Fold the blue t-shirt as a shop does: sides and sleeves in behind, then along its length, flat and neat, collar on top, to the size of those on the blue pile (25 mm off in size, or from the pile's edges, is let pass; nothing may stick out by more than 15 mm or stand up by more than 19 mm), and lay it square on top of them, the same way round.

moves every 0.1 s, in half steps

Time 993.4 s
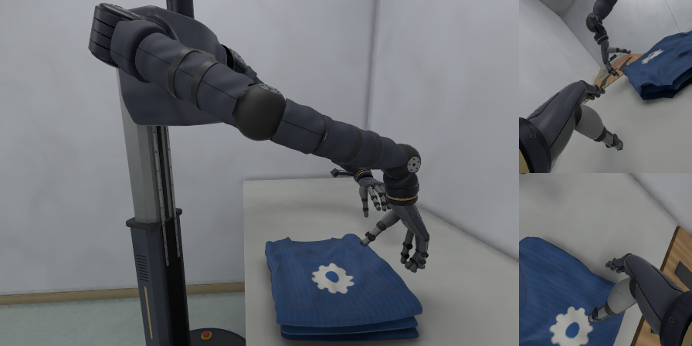C513 R572580393455589504589545505096t515488623i521605625m504606625r487607622l472604602e500500369 L593583465501584446498554584096t515512623i521394624m504394625r488393621l472395602e533514527

L495500504498502494500
L491502505498504488500
L488506507495506482500
L486506508497508480500
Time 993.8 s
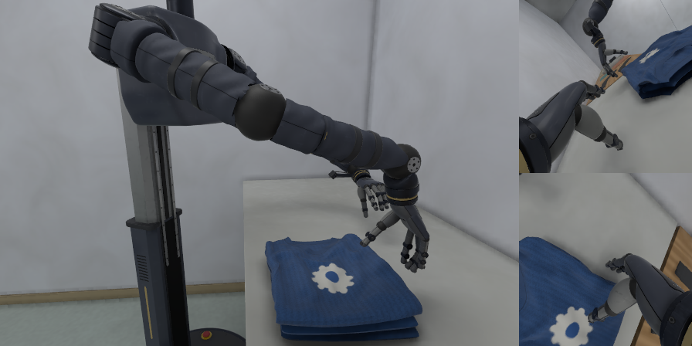C513 R572580393455589504589545505096t515488623i521605625m504606625r487607622l472604602e500500369 L592584466506583444505556583096t515512623i521394624m504394625r488393621l472395602e531514529

L485506510496508478500
L483508511495510476500
L480508510494510474500
L480508510494510472500
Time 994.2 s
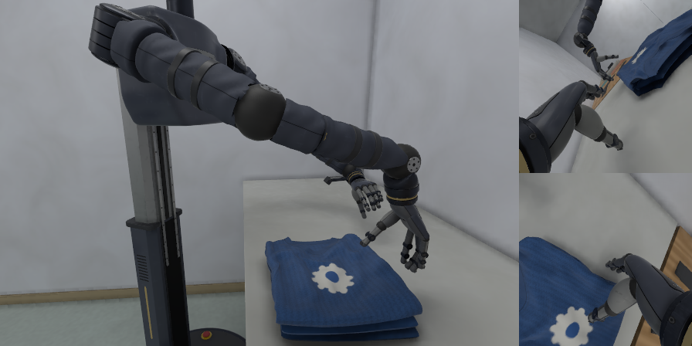C513 R572580393455589504589545505096t515488623i521605625m504606625r487607622l472604602e500500369 L589585468515579441518556580096t515512623i521394624m504394625r488393621l472395602e528516532

L481508512493512471500
L481508512493512471500
L480510510494510472500
L482508509494510472500
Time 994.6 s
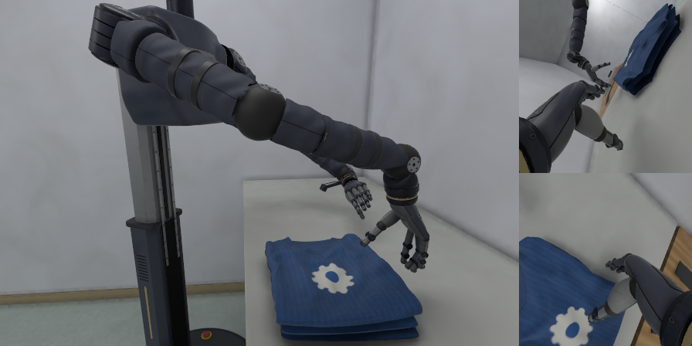C513 R572580393455589504589545505096t515488623i521605625m504606625r487607622l472604602e500500369 L585587470528570435539554575096t515512623i521394624m504394625r488393621l472395602e524518534

L483508511494512474500
L483508511494510474500
L484510508495508476500
L486508508497508480500
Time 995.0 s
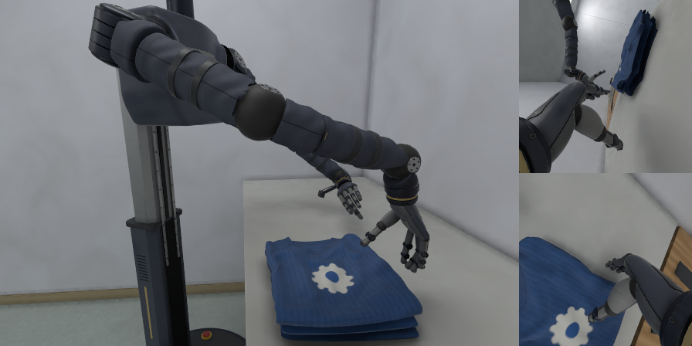C513 R572580393455589504589545505096t515488623i521605625m504606625r487607622l472604602e500500369 L582588472535563430553549570096t515512623i521394624m504394625r488393621l472395602e522520535

L490506506495508482500
L490504506497506486500
L494502502499504492500
hold
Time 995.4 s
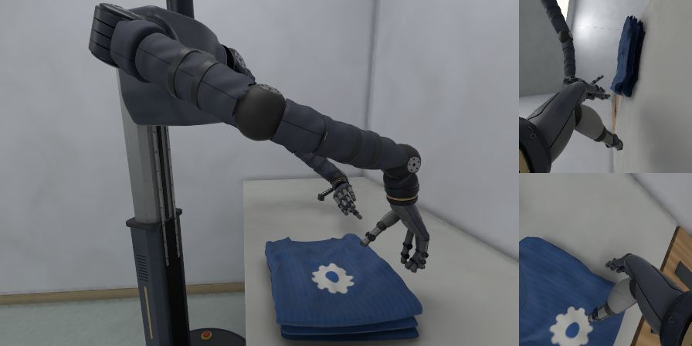C513 R572580393455589504589545505096t515488623i521605625m504606625r487607622l472604602e500500369 L580589473538556427562543565096t515512623i521394624m504394625r488393621l472395602e521521535

L500500500500500500500
hold
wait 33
R496494500
R493490498
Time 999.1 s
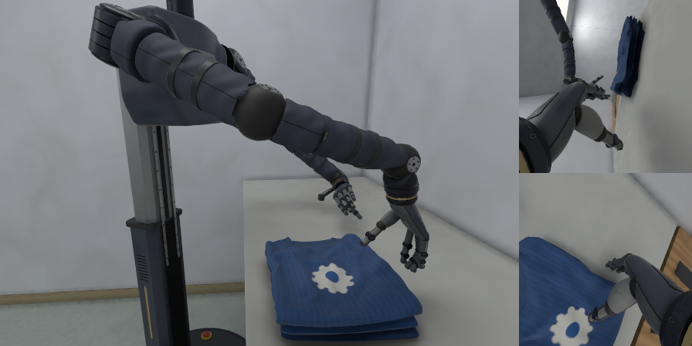C513 R572580393455589504589545505096t515488623i521605625m504606625r487607622l472604602e499500368 L580589473538556427562543565096t515512623i521394624m504394625r488393621l472395602e521521535

R490488497
R487488499
R485488499e495490476
R485490499
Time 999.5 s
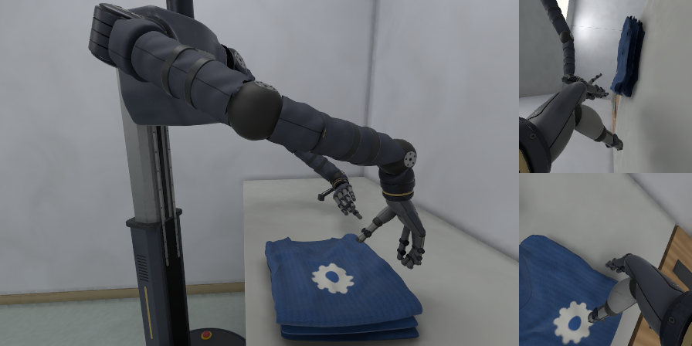C513 R569577393455589504589545505096t515488623i521605625m504606625r487607622l472604602e498498364 L580589473538556427562543565096t515512623i521394624m504394625r488393621l472395602e521521535

R484494498
R480498499
R478500498
R478504500
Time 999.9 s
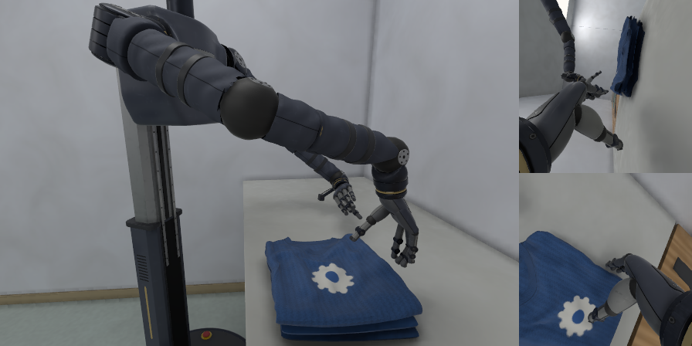C513 R566577393455589504589545505096t515488623i521605625m504606625r487607622l472604602e495498359 L580589473538556427562543565096t515512623i521394624m504394625r488393621l472395602e521521535

R482510498
R487512501
R491518499
R493522498
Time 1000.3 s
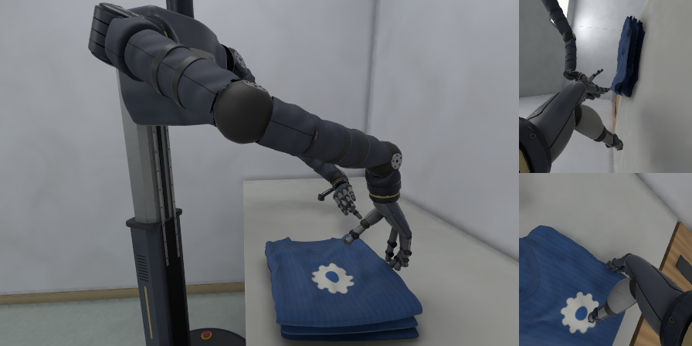C513 R562579393455589504589545505096t515488623i521605625m504606625r487607622l472604602e493500357 L580589473538556427562543565096t515512623i521394624m504394625r488393621l472395602e521521535

R496522500
R497518499
R496516500
R496516500
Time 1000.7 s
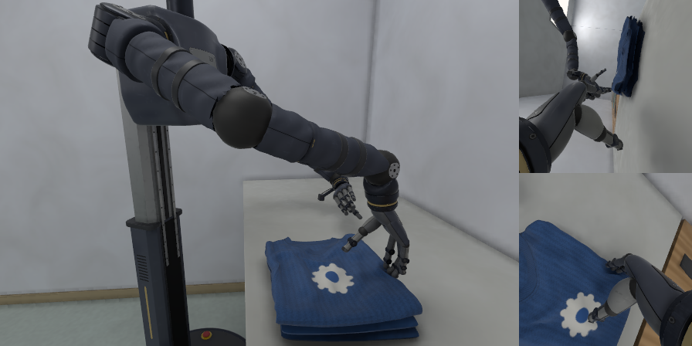C513 R561584392455589504589545505096t515488623i521605625m504606625r487607622l472604602e493502358 L580589473538556427562543565096t515512623i521394624m504394625r488393621l472395602e521521535

R496514500
R498510501
R498506501
hold
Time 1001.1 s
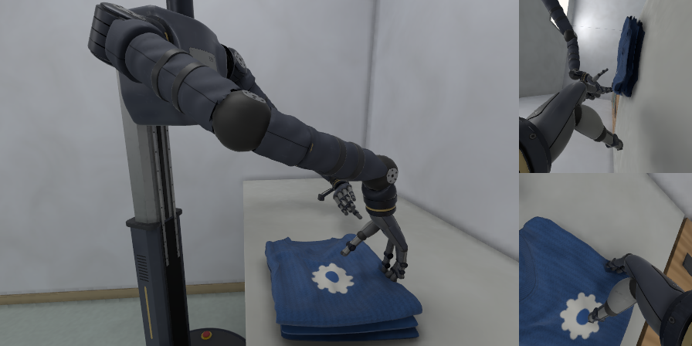C513 R561586392455589504589545505096t515488623i521605625m504606625r487607622l472604602e492503359 L580589473538556427562543565096t515512623i521394624m504394625r488393621l472395602e521521535

hold
R500500500i500502499
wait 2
Ri501504499
hold
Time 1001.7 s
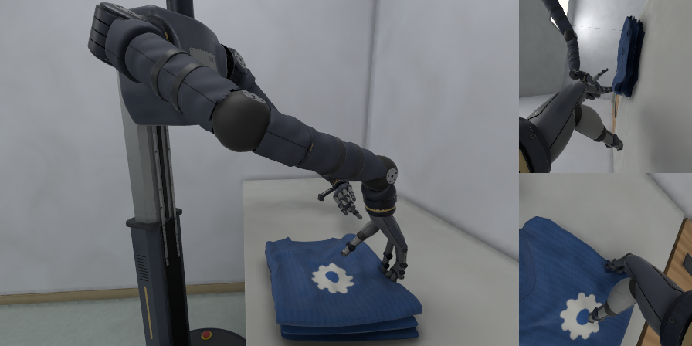C513 R561586392455589504589545505096t515488623i521604625m504606625r487607622l472604602e492503359 L580589473538556427562543565096t515512623i521394624m504394625r488393621l472395602e521521535

Ri501504498
hold
hold
Ri500501500
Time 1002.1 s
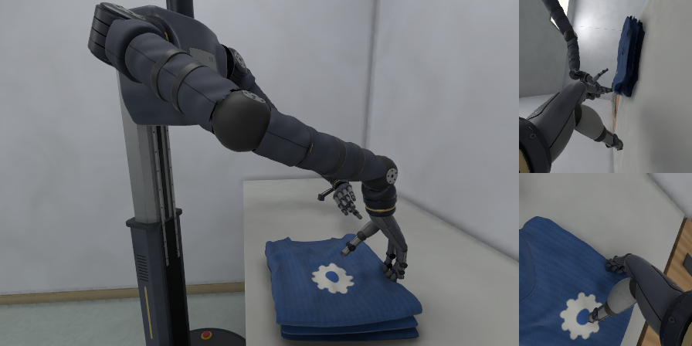C513 R561586392455589504589545505096t515488623i521608623m504606625r487607622l472604602e492503359 L580589473538556427562543565096t515512623i521394624m504394625r488393621l472395602e521521535

hold
Ri500499501m500501500
Ri500498501
hold
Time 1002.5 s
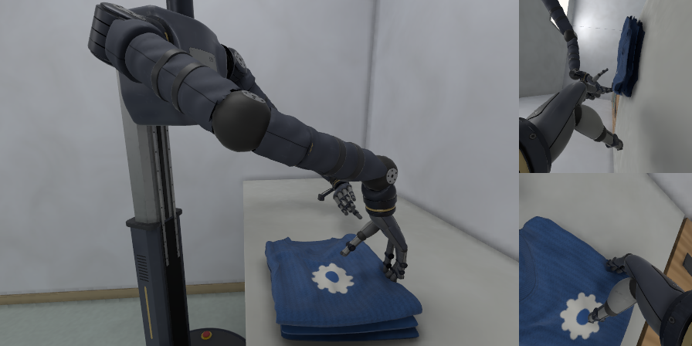C513 R561586392455589504589545505096t515488623i521607624m504607625r487607622l472604602e492503359 L580589473538556427562543565096t515512623i521394624m504394625r488393621l472395602e521521535

Ri500498500
hold
Ri500499500
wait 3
Ri500498500
Ri499497501
Ri499496501
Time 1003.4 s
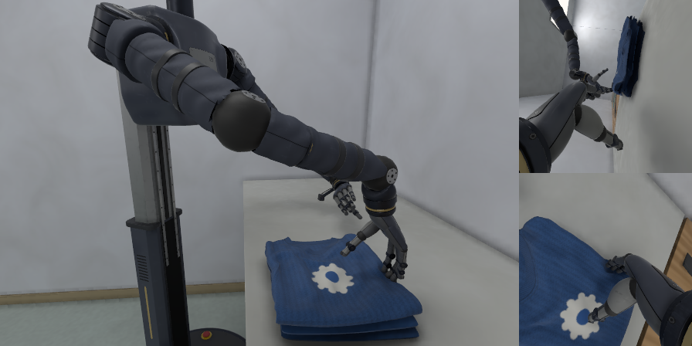C513 R561586392455589504589545505096t515488623i521604624m504607625r487607622l472604602e492503359 L580589473538556427562543565096t515512623i521394624m504394625r488393621l472395602e521521535

Ri500495502
Ri500495501
Ri500495501
Ri500496501m501500500
